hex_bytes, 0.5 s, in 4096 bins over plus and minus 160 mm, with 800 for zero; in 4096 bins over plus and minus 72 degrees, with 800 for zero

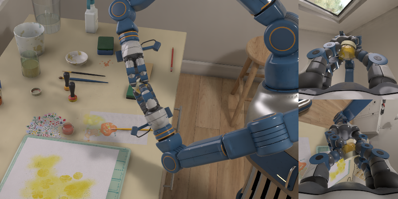R 10 881 1183, 26 60 -76, -7 -77 -63, 23, tips 0 -22 115, 16 23 117, -19 25 118. L 26 902 1153, -47 -67 57, 3 -65 -76, 25, tips 0 25 117, 19 -22 117, -18 -23 117. Camera 1142, 3 63 78, 100 -5 0

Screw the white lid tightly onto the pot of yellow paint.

7D87EF80479885E62EED38008008008008008008008008007F97EC7F98047FA9F1E93800800800800800800800800800
